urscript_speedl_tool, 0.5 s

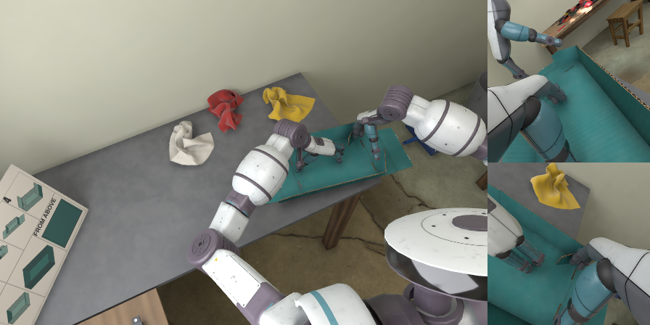R 395 1182 783, 9 93 -36, -24 37 90, 119, tips 22 -13 152, 30 130 153, 6 130 154. L 229 1251 745, 1 100 1, -96 1 -27, 119, tips 21 20 148, 30 -135 150, 6 -139 149. Base. Camera 2007, -3 85 52, 100 4 0

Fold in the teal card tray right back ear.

speedl(in_tool([-0.018, -0.008, -0.001, 0.00, 0.00, 0.00]), a=5) # right
rq_move(0) # right
set_thumb([0.000, 0.000, 0.000]) # right
set_index([0.000, 0.000, 0.000]) # right
set_middle([0.000, 0.000, 0.000]) # right
speedl(in_tool([0.000, 0.000, 0.000, 0.00, 0.00, 0.00]), a=5) # left
rq_move(0) # left
set_thumb([0.000, 0.000, 0.000]) # left
set_index([0.000, 0.000, 0.000]) # left
set_middle([0.000, 0.000, 0.000]) # left
set_base([0.000, 0.000, 0.000])
